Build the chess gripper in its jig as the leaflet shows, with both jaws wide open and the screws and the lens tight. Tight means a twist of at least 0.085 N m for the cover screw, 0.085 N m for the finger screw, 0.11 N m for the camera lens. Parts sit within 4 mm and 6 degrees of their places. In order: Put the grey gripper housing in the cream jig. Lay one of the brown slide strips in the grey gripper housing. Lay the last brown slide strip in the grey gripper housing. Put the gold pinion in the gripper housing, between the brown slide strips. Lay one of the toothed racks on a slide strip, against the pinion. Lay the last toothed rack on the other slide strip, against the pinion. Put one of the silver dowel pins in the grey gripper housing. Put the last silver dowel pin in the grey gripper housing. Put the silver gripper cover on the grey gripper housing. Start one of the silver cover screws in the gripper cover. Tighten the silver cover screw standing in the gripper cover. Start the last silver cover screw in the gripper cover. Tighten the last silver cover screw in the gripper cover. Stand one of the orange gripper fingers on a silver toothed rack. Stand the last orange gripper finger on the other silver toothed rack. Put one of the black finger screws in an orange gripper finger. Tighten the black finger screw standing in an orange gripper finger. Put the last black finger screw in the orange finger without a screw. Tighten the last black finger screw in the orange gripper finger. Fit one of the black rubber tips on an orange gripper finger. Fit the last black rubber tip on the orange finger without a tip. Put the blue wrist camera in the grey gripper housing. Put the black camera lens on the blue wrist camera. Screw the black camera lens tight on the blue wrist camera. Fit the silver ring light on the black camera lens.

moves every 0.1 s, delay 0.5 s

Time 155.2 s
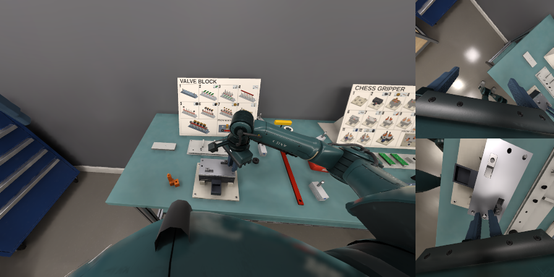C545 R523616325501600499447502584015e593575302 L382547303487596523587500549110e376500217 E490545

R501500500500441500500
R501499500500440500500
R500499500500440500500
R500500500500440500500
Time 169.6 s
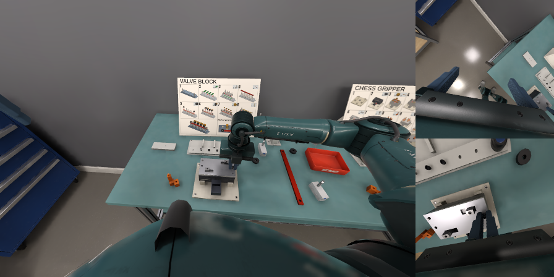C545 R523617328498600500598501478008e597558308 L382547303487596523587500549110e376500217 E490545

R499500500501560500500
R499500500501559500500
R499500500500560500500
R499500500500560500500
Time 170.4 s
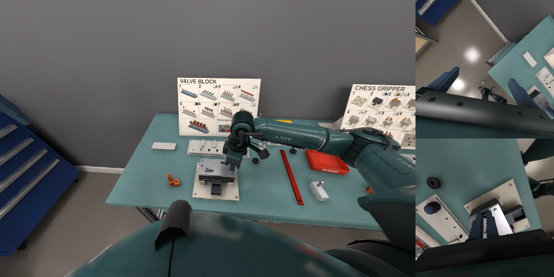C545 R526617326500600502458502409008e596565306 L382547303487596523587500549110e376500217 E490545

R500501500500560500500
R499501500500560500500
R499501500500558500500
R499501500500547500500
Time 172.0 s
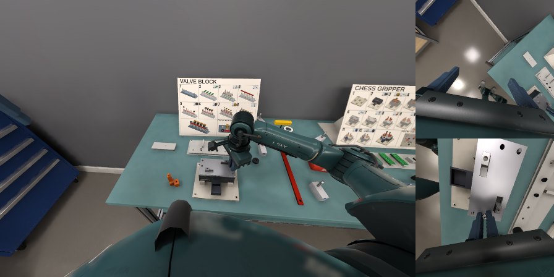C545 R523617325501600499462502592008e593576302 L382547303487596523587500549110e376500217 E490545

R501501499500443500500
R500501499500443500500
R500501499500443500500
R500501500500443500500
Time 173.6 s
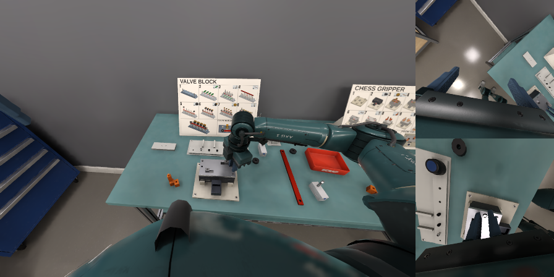C545 R524622331499600501541502409015e596566310 L381552306487596523587500549110e375505220 E490545

R501501500500470500485
R501501500500495500500
R500501500500519500500
R500501500500540500500
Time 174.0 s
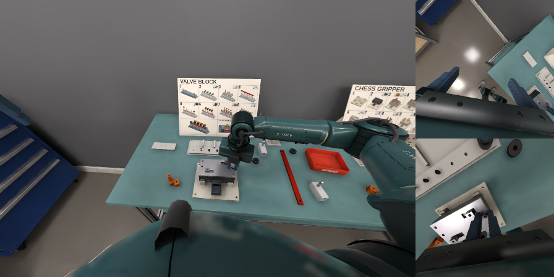C545 R522622331498600500598502480015e596563311 L381552306487596523587500549110e375505220 E490545

R500501500500554500500
R500501500500559500500
R500501500500561500500
R499501500500561500500
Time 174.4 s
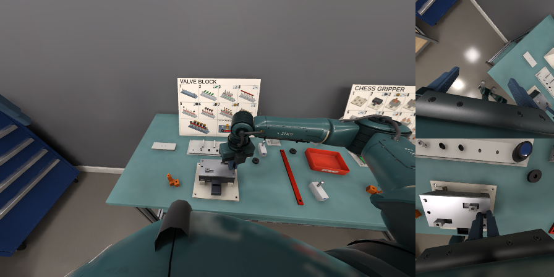C545 R522622331499600499597502525010e596562311 L381552306487596523587500549110e375505220 E490545

R499501500500560500500e499505499
R499501500500559500500
R499501501500560500500
R499501501500561500500
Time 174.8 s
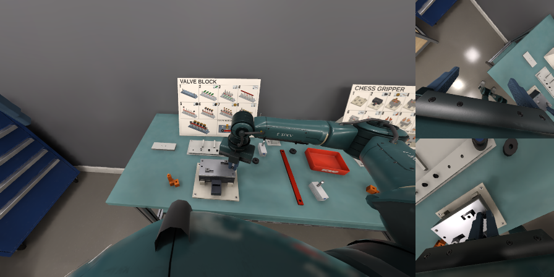C545 R523622331498600500589501454009e596564310 L381552306487596523587500549110e375505220 E490545

R499501501500560500500
R499501501501560500500
R499501501501561500500
R499501501500560500500
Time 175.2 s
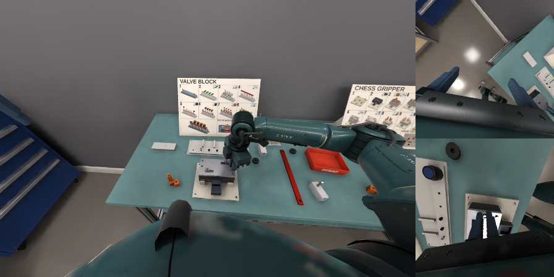C545 R526617328499600501521501402009e597562307 L382547303487596523587500549110e376500217 E490545

R499501501500558500500
R499501501501548500500
R499501501501536500500
R499501501500520500500
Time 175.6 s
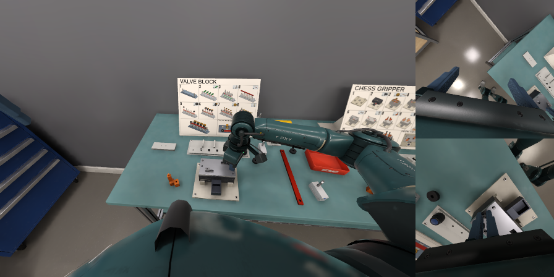C545 R526617326500600501437501422009e596565306 L382547303487596523587500549110e376500217 E490545

hold
hold
R499501501500507500500
R499501501500514500500
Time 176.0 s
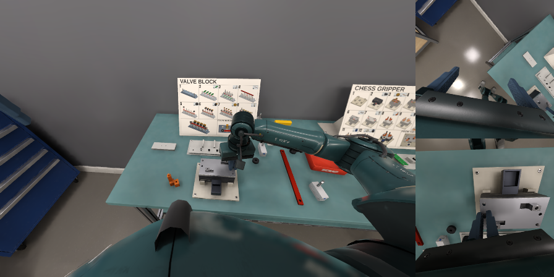C545 R525617325501600501401502485009e595569304 L382547303487596523587500549110e376500217 E490545

R499501501500522500500
R499501501500527500500
R499501501500530500500
R499501501500530500500
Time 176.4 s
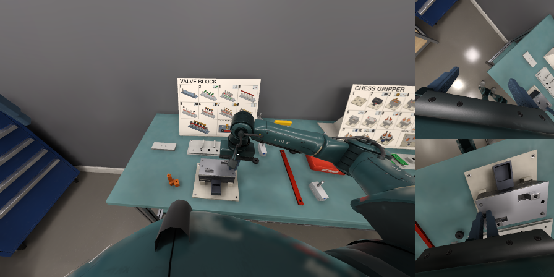C545 R525617324502600500400502509009e595570304 L382547303487596523587500549110e376500217 E490545

R500501501500531500500
R500501501500531500500e499503499
R500501501500531500500
R500501501500530500500
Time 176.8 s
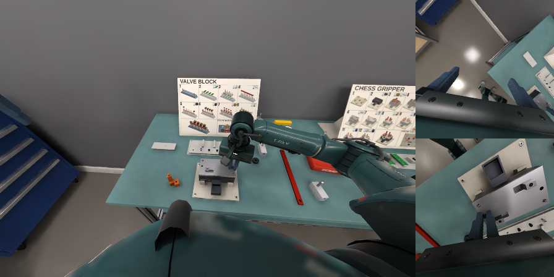C545 R524617324502600500407502537009e595572304 L382547303487596523587500549110e376500217 E490545

R500501501500531500500
R500501501500529500500
R499501501500518500500
R499501501500507500500
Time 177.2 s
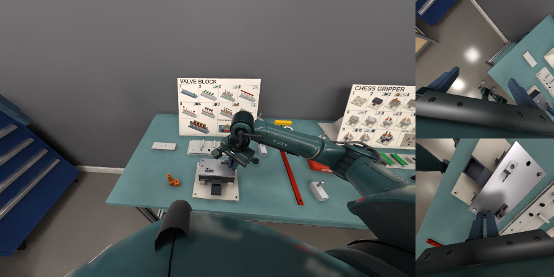C545 R523617324502600499428502569009e594574303 L382547303487596523587500549110e376500217 E490545

hold
hold
R500500500500500500500
hold
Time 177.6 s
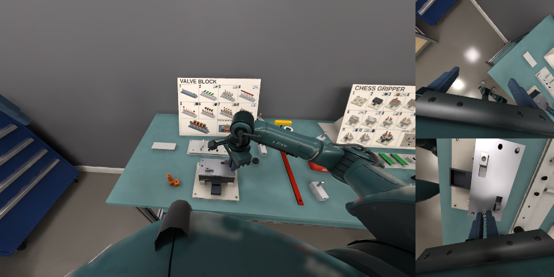C545 R523617325501600498464502593008e593576302 L382547303487596523587500549110e376500217 E490545

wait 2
R500501501501489500514
R500501501501475500507
R500501501500459500500
R500501500500447500500
R501501500500443500500
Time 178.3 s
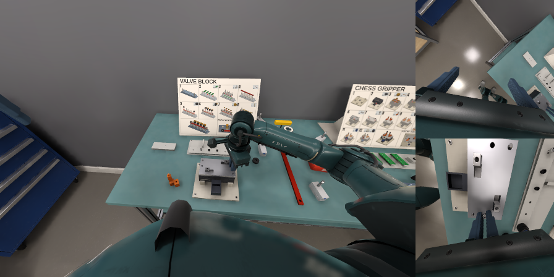C545 R522617325501600498474502597008e593576302 L382547303487596523587500549110e376500217 E490545

R501501499500442500500
R501501501500442500500
R500501500500442500500
R500501500500441500500
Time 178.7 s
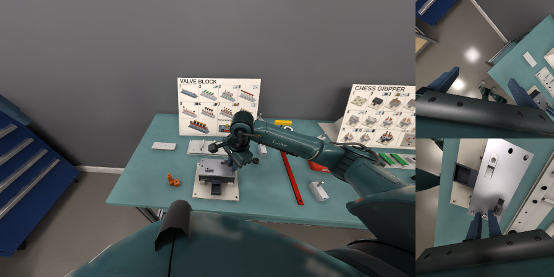C545 R523617325502600499450501587015e594574303 L382547303487596523587500549110e376500217 E490545

R500502499500441500500
R500502500500442500500
R501502500500441500500
R501501500500441500500
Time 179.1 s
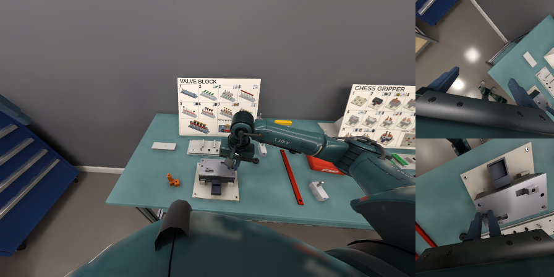C545 R525617325502600501400502509015e595570304 L382547303487596523587500549110e376500217 E490545

R501501501500442500500
R501502501500441500500
R500502500500444500500
R500502500500453500500
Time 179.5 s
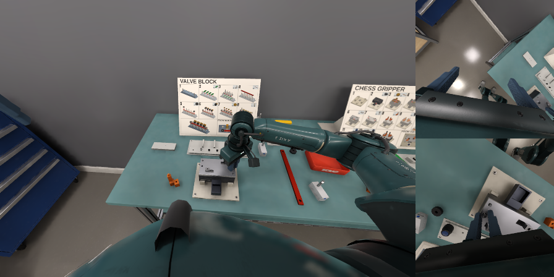C545 R526617326501600502429502430015e596566306 L382547303487596523587500549110e376500217 E490545

R500502501500466500485
R500502501500481500500
hold
hold
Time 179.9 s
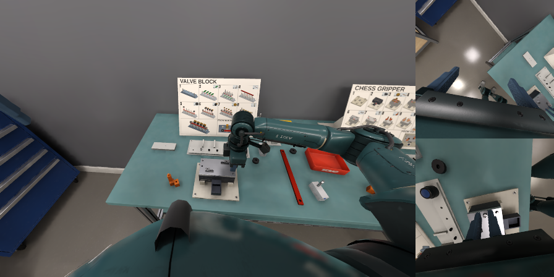C545 R526617327499600502497502400015e597563307 L382547303487596523587500549110e376500217 E490545

hold
hold
R499501501500507500500
R500500501500514500500
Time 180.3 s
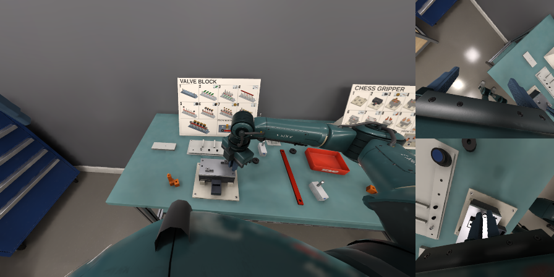C545 R525617328498600501557501418009e597561307 L382547303487596523587500549110e376500217 E490545

R500500500500499500500
hold
hold
hold
hold
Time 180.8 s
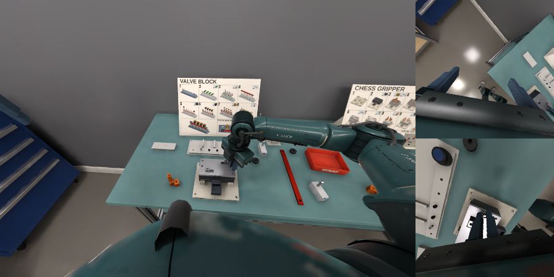C545 R525617328498600501555501416009e597561307 L382547303487596523587500549110e376500217 E490545

R500500500500510500500
R500500500500521500500
R500500500500532500500
R500500500500540500500
R500500500500544500500
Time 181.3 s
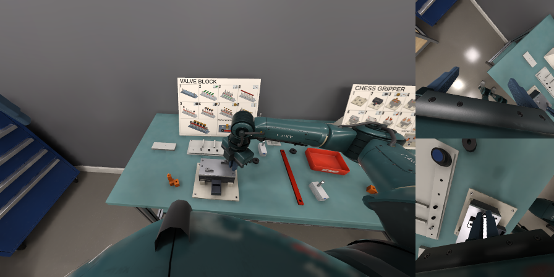C545 R525617328499600501556501417009e597561307 L382547303487596523587500549110e376500217 E490545

R500500500500545500500
R499500500500546500500
R500500500500545500500
R500500500500536500500
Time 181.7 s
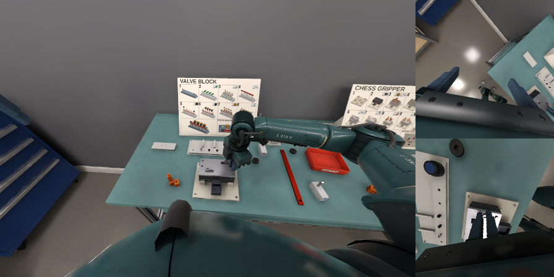C545 R525617328499600501531501405008e597562307 L382547303487596523587500549110e376500217 E490545

R500501500500526499500
R500501500500514499500
R500501500500505500500
hold
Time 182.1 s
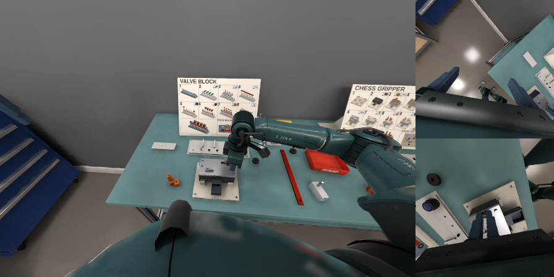C545 R526617327500600501466501406009e596565306 L382547303487596523587500549110e376500217 E490545

hold
R500501500500500500514
R500501500500500500507
hold
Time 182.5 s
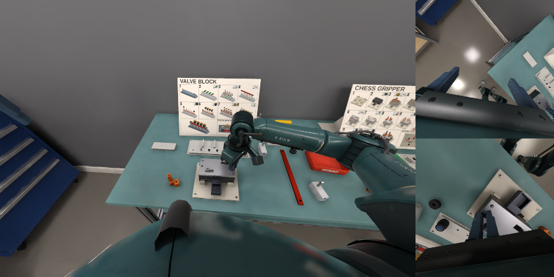C545 R526617326501600501432501427009e596567306 L382547303487596523587500549110e376500217 E490545

hold
hold
hold
hold
